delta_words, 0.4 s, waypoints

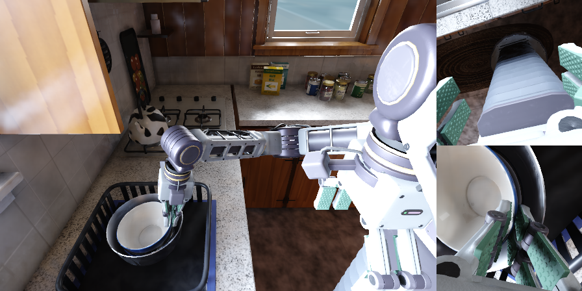R -135 512 392, -22 97 -6, 94 23 24, 8. L 178 288 173, 0 100 0, 0 0 100, 112. Camera 643, 0 58 82, 100 0 0

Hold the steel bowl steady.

R right 4 down 13 away 1 tipaway 0 close 8 L right 0 tipaway 0
